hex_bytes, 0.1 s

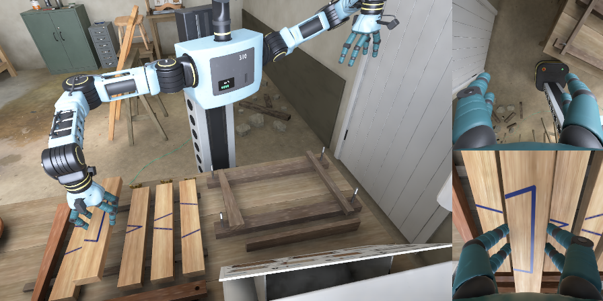R -391 567 432, 0 100 0, 98 0 18, 51, tips 19 -33 130, 19 34 131, -19 34 131, -19 -33 131. L 440 304 871, 0 100 0, -84 0 -55, 112, tips 19 66 131, 19 -66 131, -19 -66 131, -19 66 131. Base. Camera 676, -4 62 78, 100 6 0

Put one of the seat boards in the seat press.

7EF907785800800800AD2800800800800800800800800800800800800800800800800800800000800800800800800800800800800800800800800800800
